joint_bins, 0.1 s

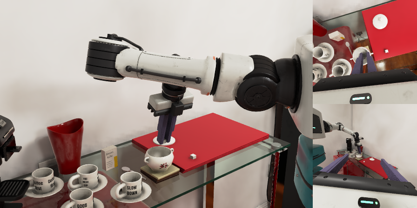R joints 24 24 1 101 -69 89 -53, 440 -104 291, 0 100 -7, 100 0 -5, 128. L joints 15 99 -29 123 -108 68 74, 378 471 119, 24 19 -95, 62 -79 0, 14. Torso joints 356. Camera -731 334 638, 93 13 -34, 14 -99 -2

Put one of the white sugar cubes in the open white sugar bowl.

128 128 128 128 128 128 128 255 129 132 125 129 129 124 127 1 128
